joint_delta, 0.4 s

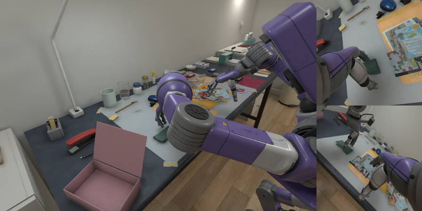R joints 148 35 -71 126 -97 96 -104, 460 -30 162, -1 0 -100, 97 26 -1, 96, tips 15 -12 123, 21 106 124, 4 106 125, -13 107 122. L joints 154 41 -106 90 98 -82 62, 587 166 65, -41 -15 -90, -87 -21 44, 85, tips 15 -2 124, 21 -98 124, 4 -104 123, -13 -94 122. Torso joints 176. Camera 176 649 526, 62 -60 -51, -71 -71 -4

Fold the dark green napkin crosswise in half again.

Rt500500500i500500500m500500500r500500500 L495521545568401434704493t500501500i500505502m500511502r500499500
